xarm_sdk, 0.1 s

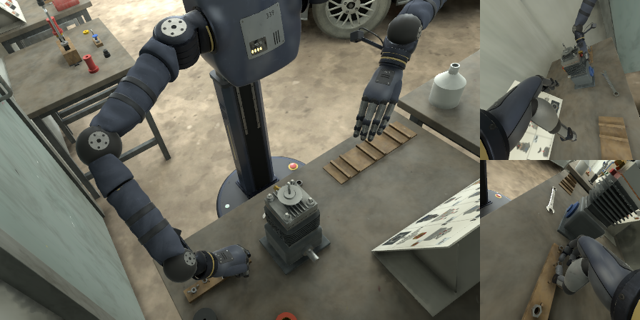R 463 -370 6, 1 5 -100, 3 100 5, 2, tips 18 34 106, 19 58 108, 7 44 67, -10 40 59, -21 40 54. L 440 75 248, 4 -19 -98, -47 87 -18, 96, tips 15 14 122, 21 -109 123, 4 -109 124, -13 -109 121, -28 -107 100. Base. Camera 896 -456 894, -63 25 -74, 52 84 -16
right.set_servo_cartesian([462.8, -370.1, 5.7, 177.3, 0.3, 178.4])
right.set_gripper_position(17)
right.move_thumb(18.0, 33.7, 106.0)
right.move_index(18.9, 57.5, 108.0)
right.move_middle(6.6, 43.8, 67.2)
right.move_ring(-9.6, 40.3, 59.0)
right.move_little(-21.3, 39.9, 54.0)
left.set_servo_cartesian([439.7, 75.5, 247.7, -169.6, -3.2, -152.3])
left.set_gripper_position(850)
left.move_thumb(15.3, 14.4, 121.7)
left.move_index(21.3, -108.5, 123.1)
left.move_middle(3.7, -108.9, 123.9)
left.move_ring(-12.8, -109.4, 120.8)
left.move_little(-27.9, -106.8, 100.0)
base.move(0.0, 0.0, 0.0)

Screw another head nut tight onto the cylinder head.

right.set_servo_cartesian([462.6, -370.3, 4.1, 177.3, 0.2, 178.4])
right.set_gripper_position(1)
right.move_thumb(18.3, 36.5, 104.8)
right.move_index(19.4, 53.6, 106.5)
right.move_middle(6.6, 43.7, 64.6)
right.move_ring(-9.6, 41.3, 57.5)
right.move_little(-21.2, 40.6, 52.3)
left.set_servo_cartesian([439.9, 75.3, 247.6, -169.6, -3.2, -152.3])
left.move_thumb(15.4, 14.5, 121.7)
left.move_index(21.4, -108.5, 123.2)
left.move_ring(-12.8, -109.6, 120.7)
left.move_little(-28.1, -107.2, 99.4)
